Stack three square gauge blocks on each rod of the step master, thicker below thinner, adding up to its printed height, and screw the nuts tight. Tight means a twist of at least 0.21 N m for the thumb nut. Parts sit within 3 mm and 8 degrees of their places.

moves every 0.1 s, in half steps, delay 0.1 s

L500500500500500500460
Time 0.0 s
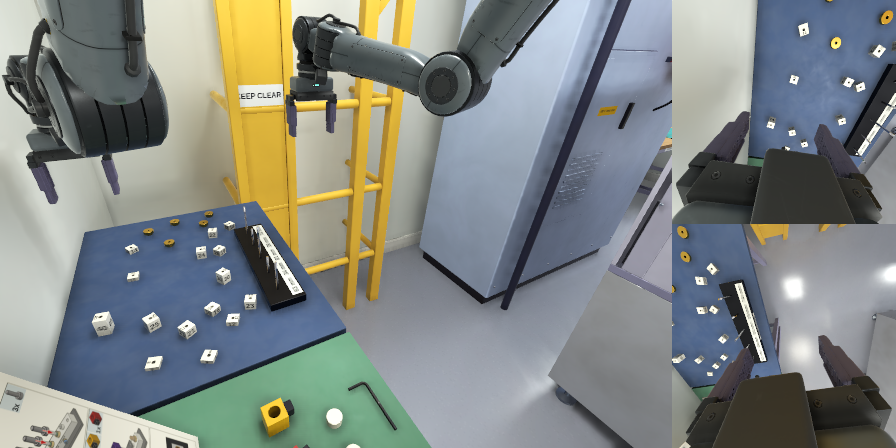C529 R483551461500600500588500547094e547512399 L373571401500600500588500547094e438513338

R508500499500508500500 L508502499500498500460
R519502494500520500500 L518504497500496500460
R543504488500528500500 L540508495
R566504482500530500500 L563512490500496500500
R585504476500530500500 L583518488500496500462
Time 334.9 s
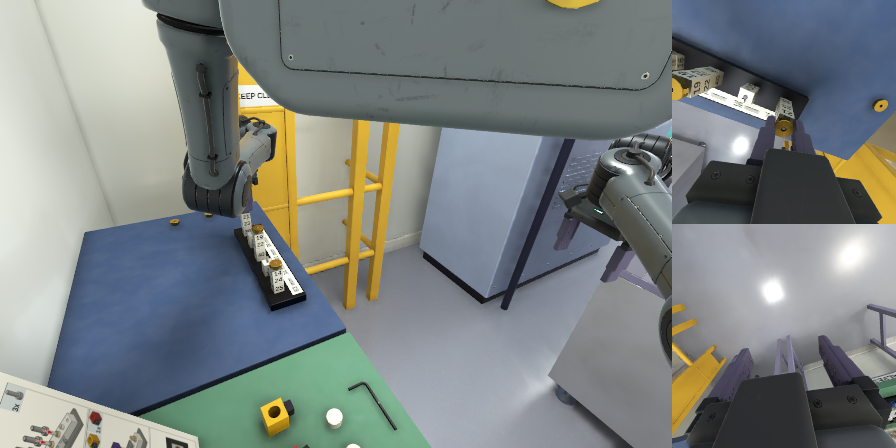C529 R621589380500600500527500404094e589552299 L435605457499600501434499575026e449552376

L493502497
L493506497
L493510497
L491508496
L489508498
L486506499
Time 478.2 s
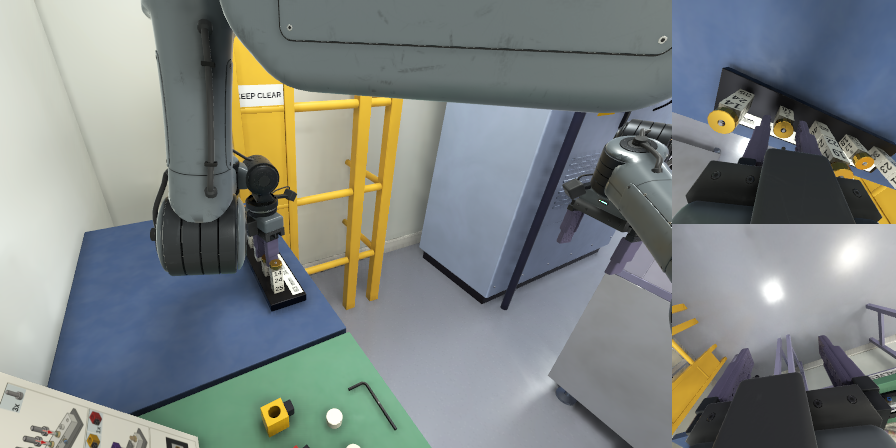C529 R621585379500600500527500404094e589548299 L458615412500600500433500574038e458549335

L500500500500498500500
L500500500500488500500
L500500500500472500500
L500502500500444500500
L500500500500416500500
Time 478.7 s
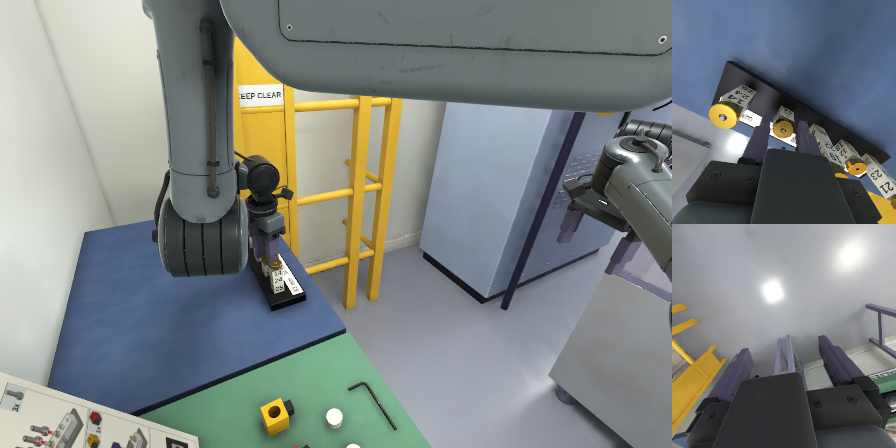C529 R621585379500600500527500404094e589548299 L458616412500600500417500556038e460549333

L500498500500402500500
L502500500500398502500
L500500500500396502500
L498498500502398500500
L500500500502398500500
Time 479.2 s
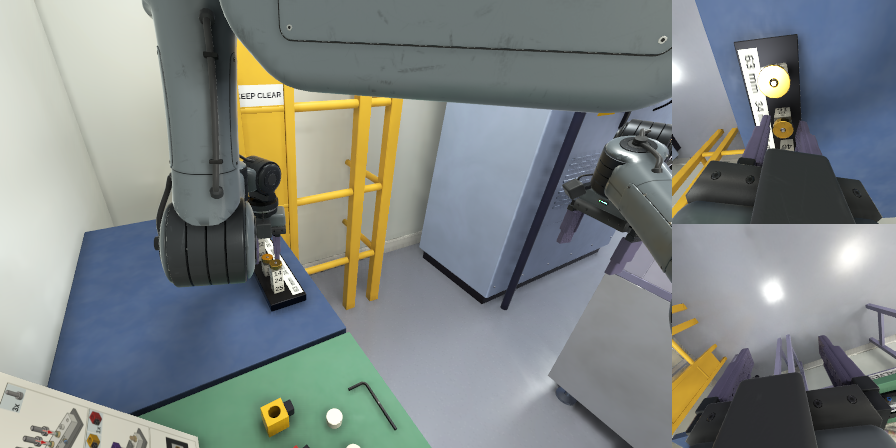C529 R621585379500600500527500404094e589548299 L458615412500600500408500462038e464547327

L500500500500398502500
L498500500500398502500
L500500500500398500500
L502500500500398500500
L500500500500398500500
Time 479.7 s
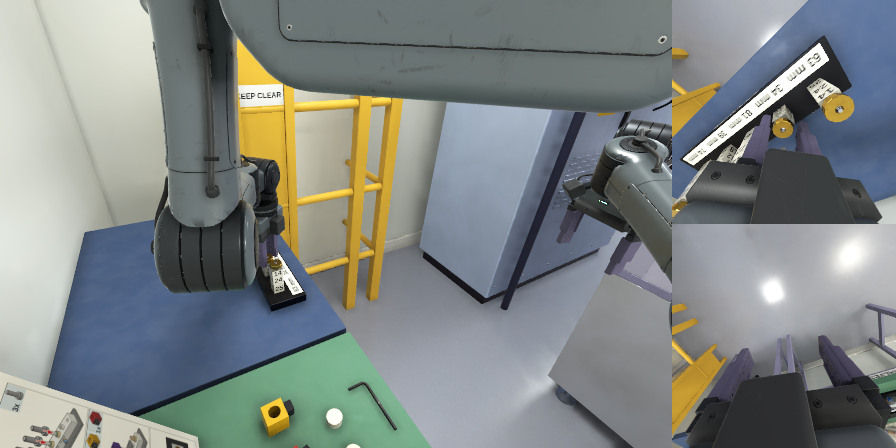C529 R621585379500600500527500404094e589548299 L459616412500600500482500402038e464546324

L498500500500398502500
L500500500500398502500
L500500500502398500500
L500500500502398500500
L500500500500398500500
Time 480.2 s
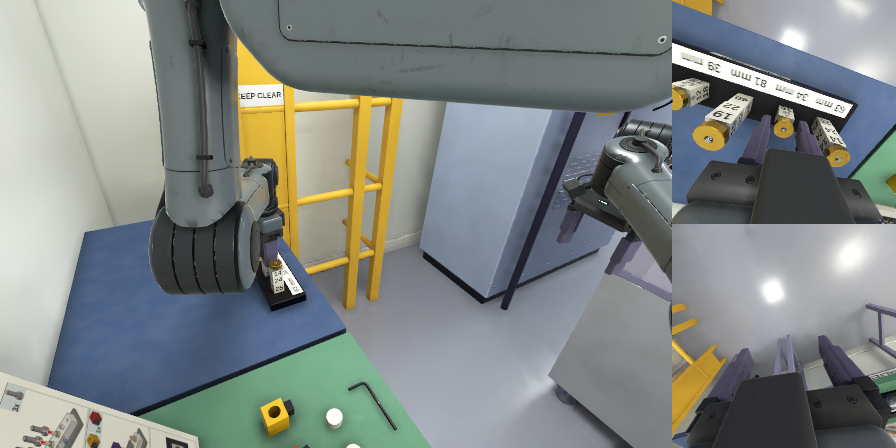C529 R621585379500600500527500404094e589548299 L459616411500600500573500432038e465546322

L500500502500398500500
L500500502500398500500
L500500500500398500500
L500500500500398500500e496506521
L500500500500396500500
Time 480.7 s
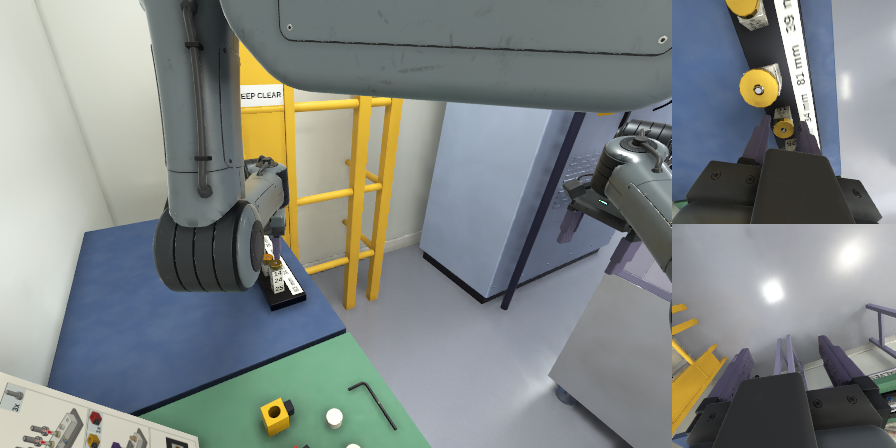C529 R621585379500600500527500404094e589548299 L458616412500600500597500525038e465547325

L500500500500398500500
L500500498498398500500
L498500500498398500500
L500500502500398500500
L502500502500398500500e506504519
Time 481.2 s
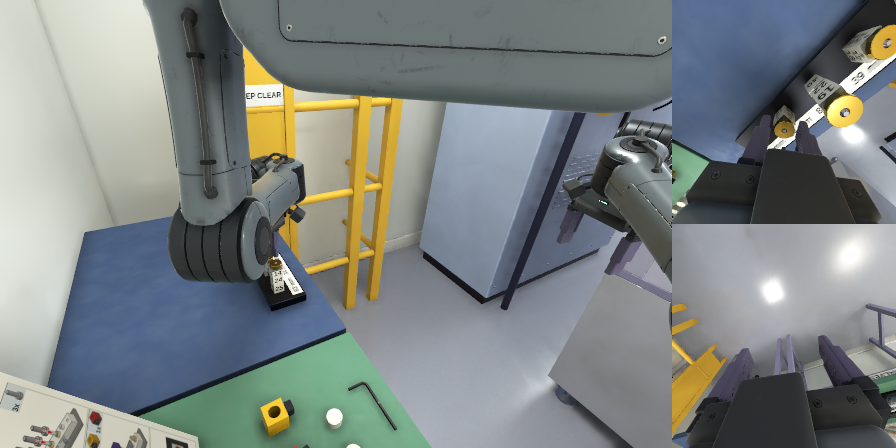C529 R621585379500600500527500404094e589548299 L458615412500600500531500595038e466549331

L500502500500398500500e498500509
L498500498500398500500e497502505
L500500498500398500500e498500502
L500500502500418500500e498498500
L500500500500446500500
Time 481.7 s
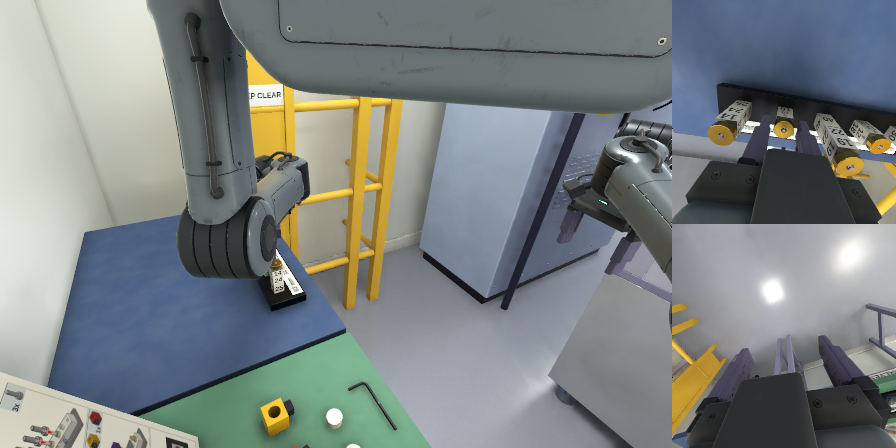C529 R621585379500600500527500404094e589548299 L459616412500600500443500582038e466549333

L500500500500472500500
L500500500500490500500
hold
hold
L500500500500500500462
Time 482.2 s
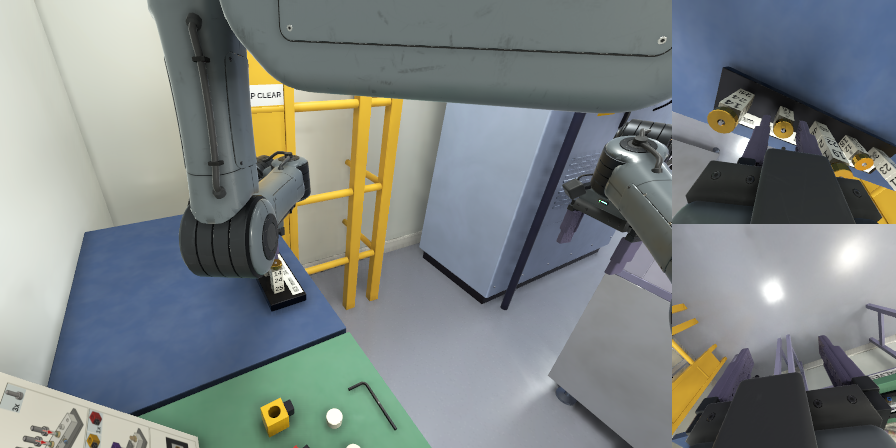C529 R621585379500600500527500404094e589548299 L458616412500600500432500574038e467549333

hold
hold
hold
hold
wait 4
L500500500500512500500
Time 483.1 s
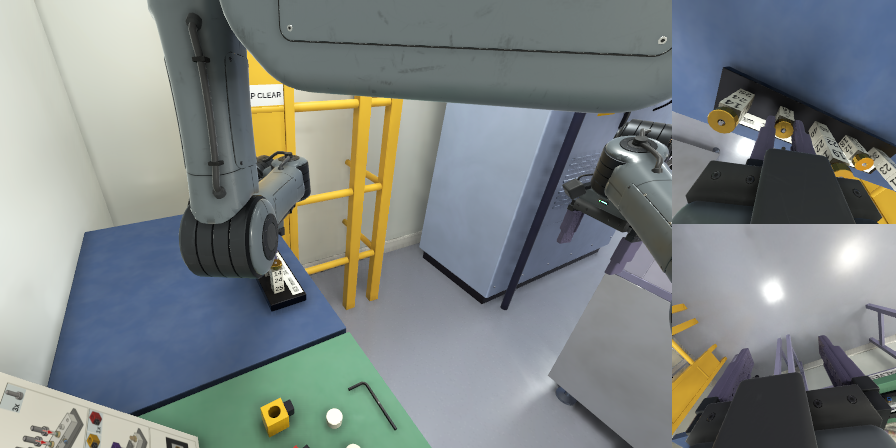C529 R621585379500600500527500404094e589548299 L458616412500600500432500574026e467549333

L500500500500528500500
L500500500500556500500
L500500500500584500500
L500500500500600500500
L500500500500604500500
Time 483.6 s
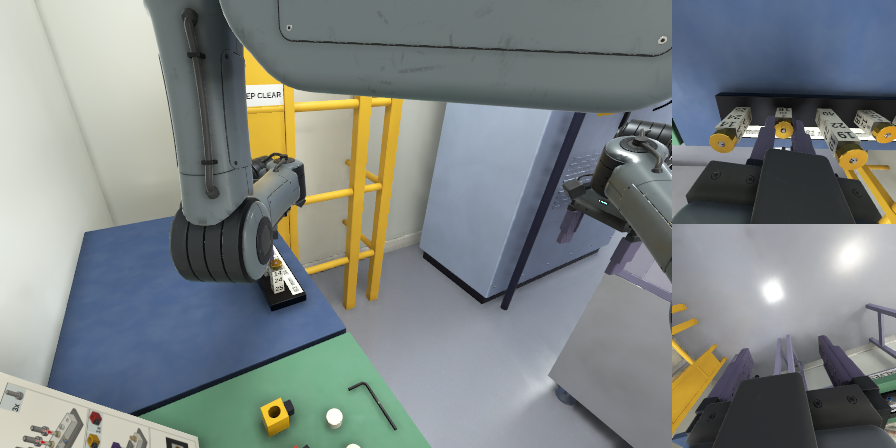C529 R621585379500600500527500404094e589548299 L458616412500600500488500599026e466548329

L500500500500604500500
L502500500500604500500
L502500498500604502500
L500500498500604502500
L500500498498604500500
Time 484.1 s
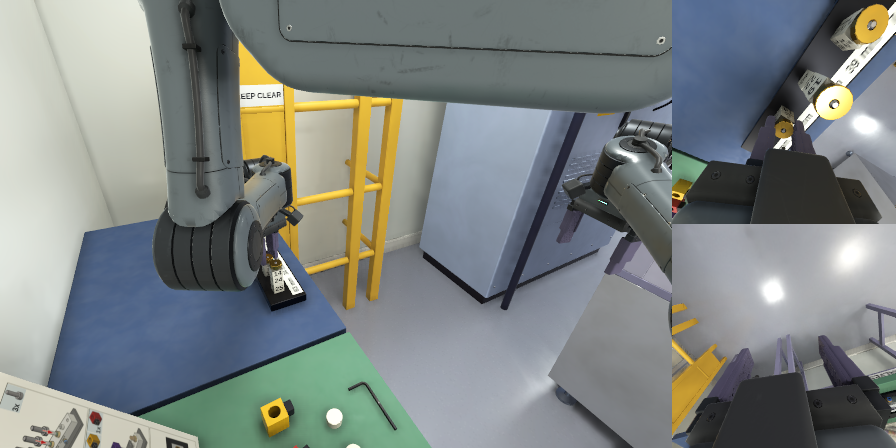C529 R621585379500600500527500404094e589548299 L458616412500600501577500564026e464546324

L500500498498604500500
L500500498498604500500
L500500498498604500500
L500500498498604500500
L500500498498604502500
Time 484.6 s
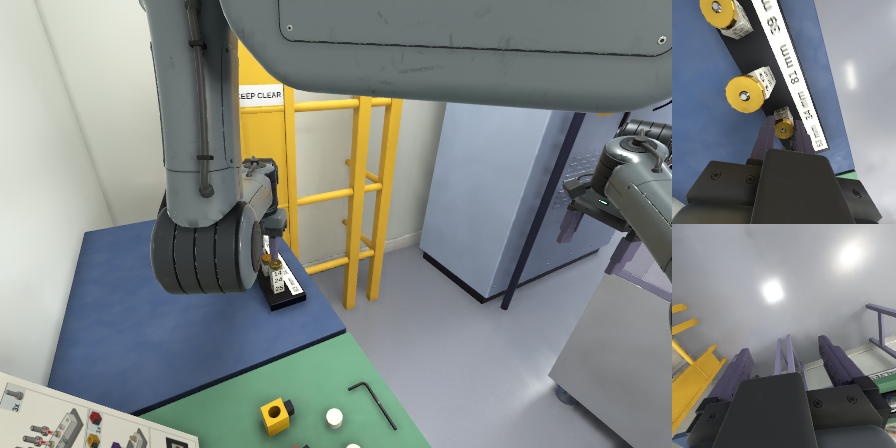C529 R621585379500600500527500404094e589548299 L459616412500600500595500469026e465546323

L500500498498602502500
L498500498500602500500
L498500498500604500500
L498500498500604502500
L498500498500602502500
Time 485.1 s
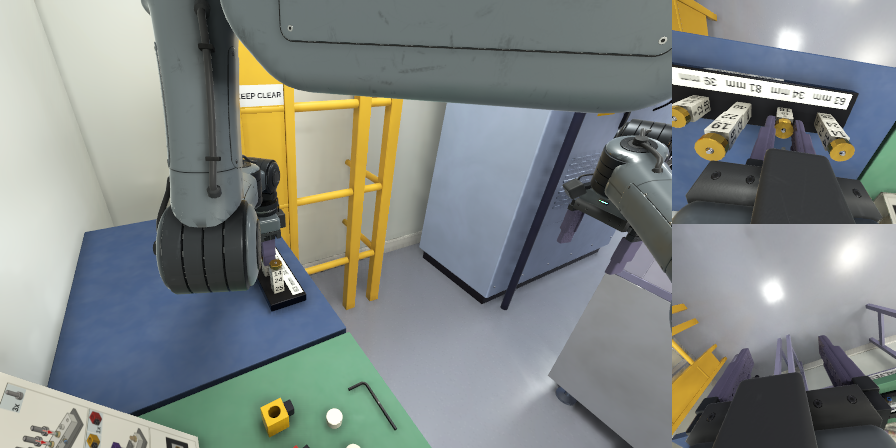C529 R621585380500600500527500404094e589548299 L459616412500600500524500403026e464546324

L498500498500602502500
L498500498500602502500
L498500498500602502500
L498500500500604502500
L498500500500604500500
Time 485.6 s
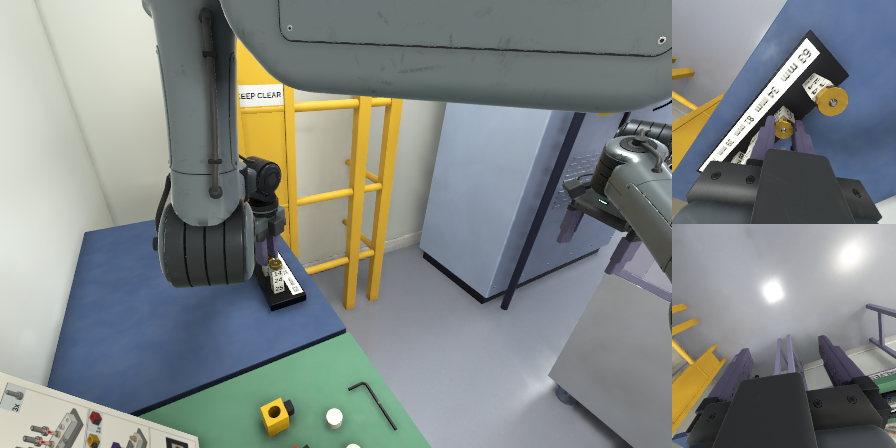C529 R621585379500600500527500404094e589548299 L459616412500600500431500427026e462548329

L498498500500602500500
L498498500500602502500e490502514
L498498500500604502500e494500503
L498498500500604502500e498498502
L498498500500584500500
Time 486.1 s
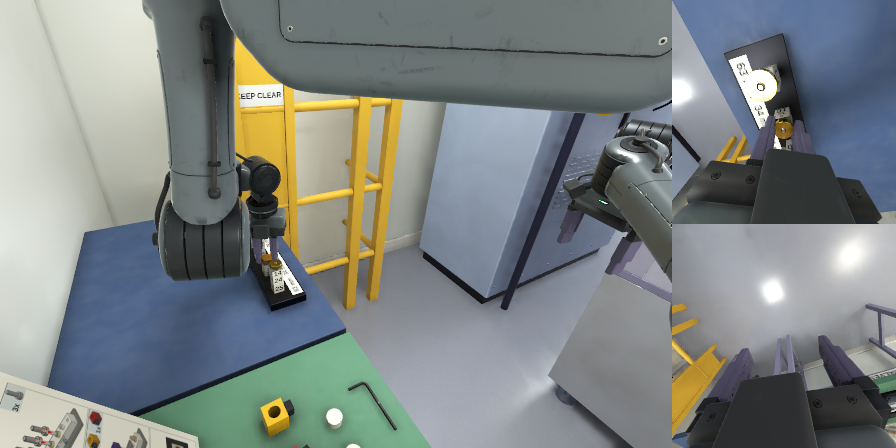C529 R621585379500600500527500404094e589548299 L459616412500600500401500517026e460549332

L500498500500558500500e497500507
L500500502500532500500
L500500502500514500500
hold
hold
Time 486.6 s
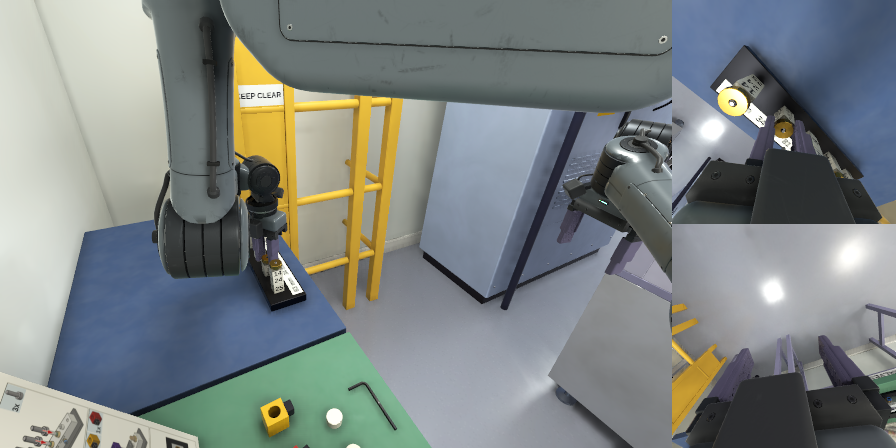C529 R621585379500600500527500404094e589548299 L458616412500600500410500543027e459549333

L500500500500502500513
hold
hold
hold
hold
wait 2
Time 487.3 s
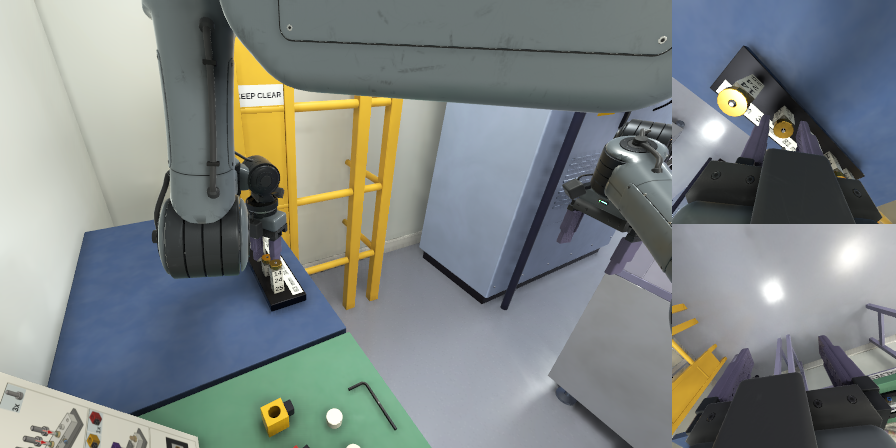C529 R621585379500600500527500404094e589548299 L458616412500600500410500544040e459549333

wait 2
Le508498490
Le513496481
Le510494480
Le507494480
Le503494481
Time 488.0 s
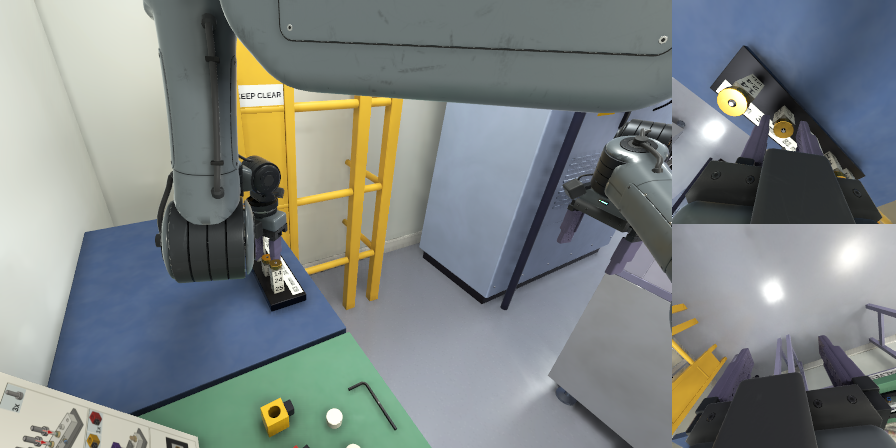C529 R621585379500600500527500404094e589548299 L459616412500600500410500544040e462548330

L498498500500490502500
L500498500500474502500
L500500500500446500500
L500500500500416500500e505500493
L500500500502398500500
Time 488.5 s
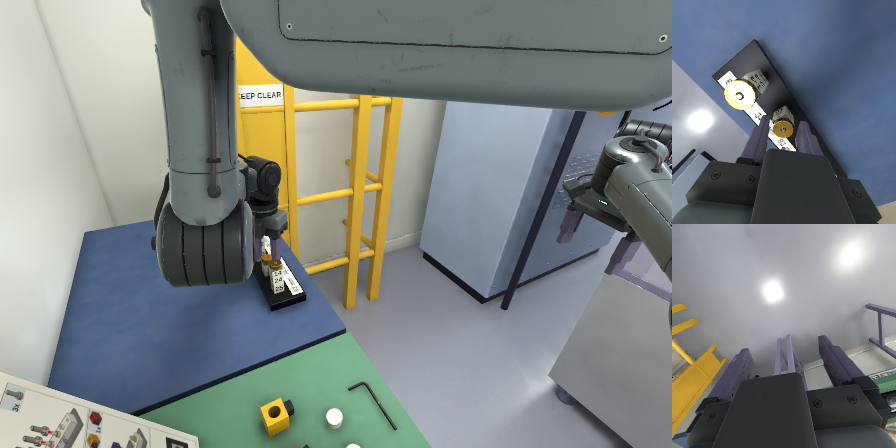C529 R621585379500600500527500404094e589548299 L458616412500600500401500513040e463547327

L498500502502394500500
L500500500500394500500
L502500500500394500500
L500500500500394502500
L500500500500394502500
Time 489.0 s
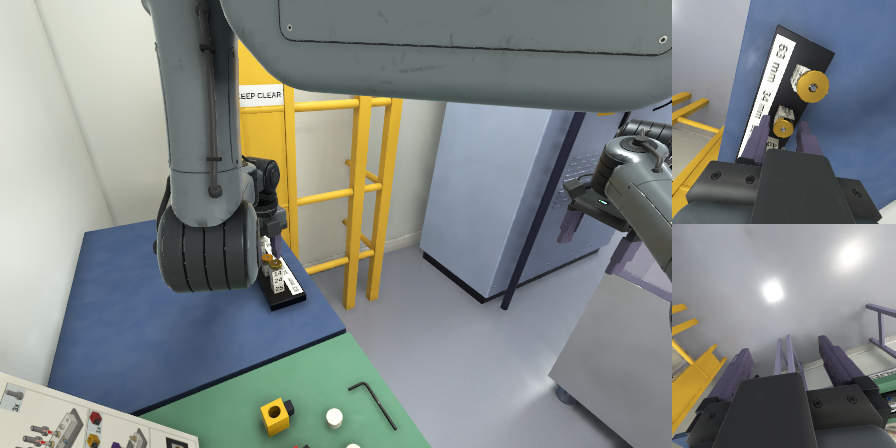C529 R621585379500600500527500404094e589548299 L459616412500600500438500422040e464546324

L500500500500412500500
L500500500500442500500
L500492500500470500500
L498480498
L493460497
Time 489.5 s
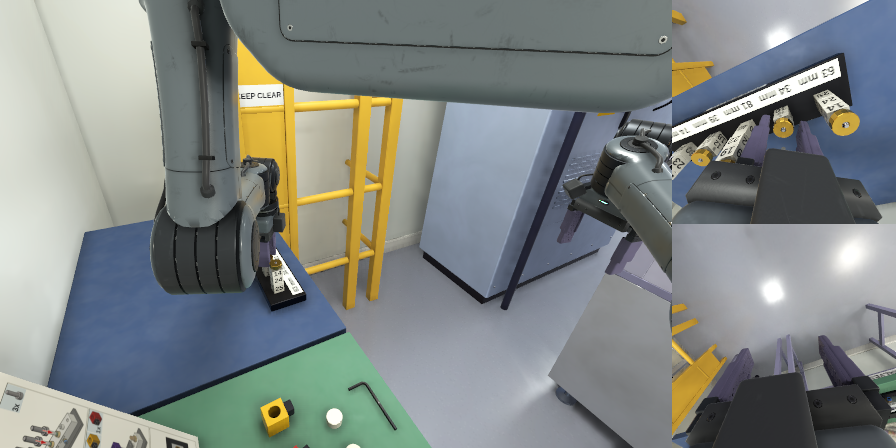C529 R621585379500600500527500404094e589548299 L458614412500600500492500400040e465546322

L486438492e510494488
L475424486e514492485
L466418482e512494486
L464422480e500496488
L466432482e490498492
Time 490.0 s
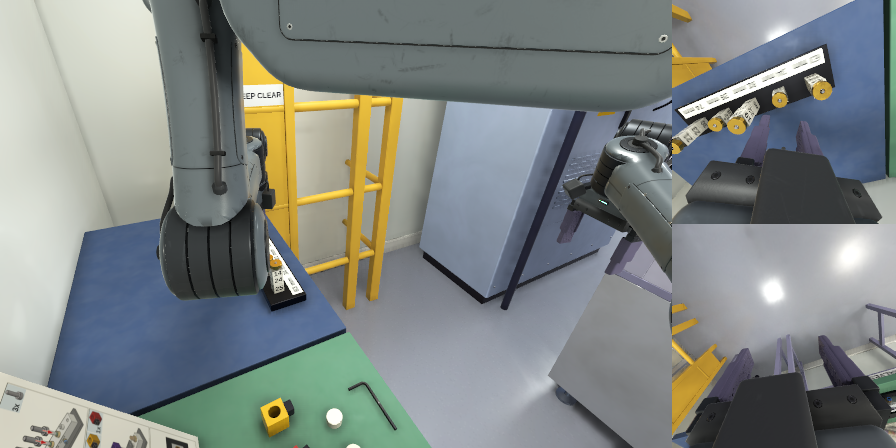C529 R621585379500600500527500404094e589548299 L452595408500600500492500400040e468544319

L471446485e483498495
L477458488e485500497
L484470491
L489482494
L494492499
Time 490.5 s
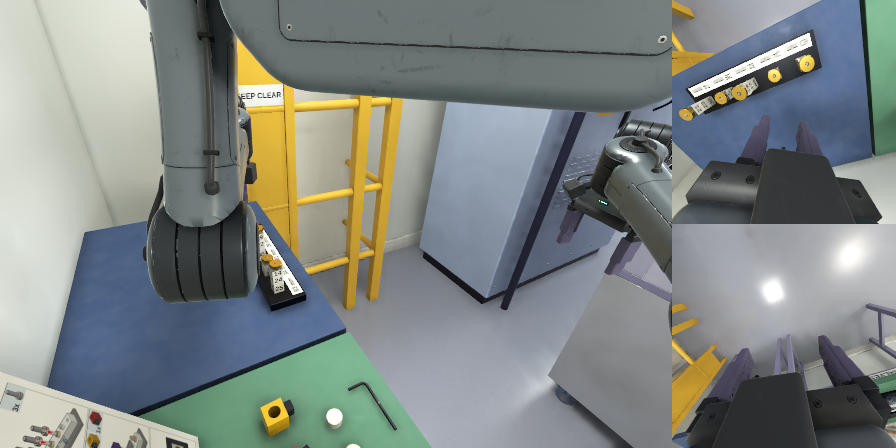C529 R621585379500600500527500404094e589548299 L446583405500600500492500400040e466544318

L498498500
hold
hold
hold
hold
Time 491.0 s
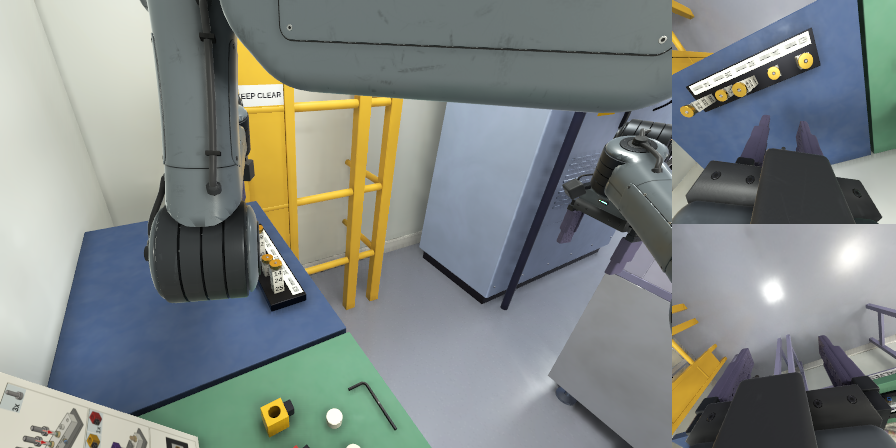C529 R621585379500600500527500404094e589548299 L445582405500600500492500400040e466544318

hold
hold
hold
hold
hold
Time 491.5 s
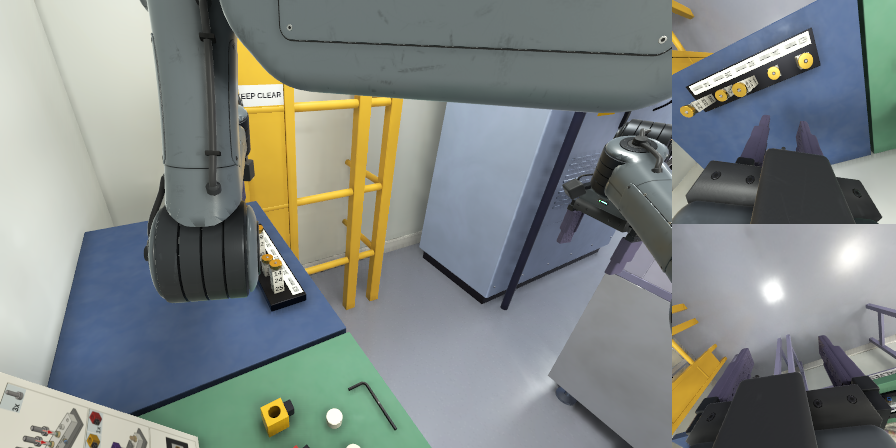C529 R621585379500600500527500404094e589548299 L445582405500600500492500400040e466544318

done
